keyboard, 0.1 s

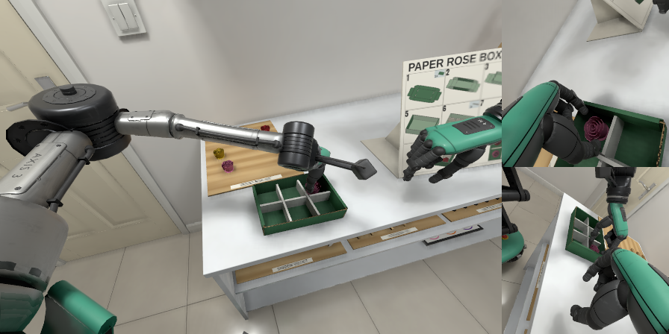R 340 315 270, -14 99 1, -99 -14 8, 25, tips 14 19 125, 15 75 125, 7 43 74, -10 40 66, -22 40 59. L 133 364 325, 4 100 6, -55 7 -83, 28, tips 15 -17 124, 15 -75 126, 7 -45 63, -10 -43 56, -22 -42 51. Base. Head 23 29. Camera 1191, -7 68 73, 100 10 0

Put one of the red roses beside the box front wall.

L> r8 s1 x2 middle 0 0 3 little 0 0 1
